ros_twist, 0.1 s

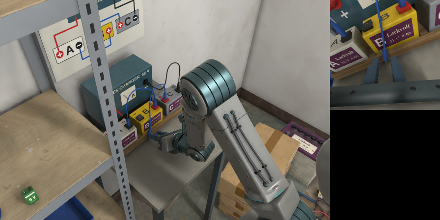R 576 14 46, 88 17 -45, 2 -95 -32, 23. Base. Camera -16 404 907, 56 -41 -72, -59 -81 -1

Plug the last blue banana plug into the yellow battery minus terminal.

twist: {linear: {x: 0.028, y: 0.004, z: -0.011}, angular: {x: 0.00, y: 0.00, z: 0.00}}
gripper: {position: 0.023}
cmd_vel: {linear: {x: 0.000, y: 0.000}, angular: {z: 0.00}}
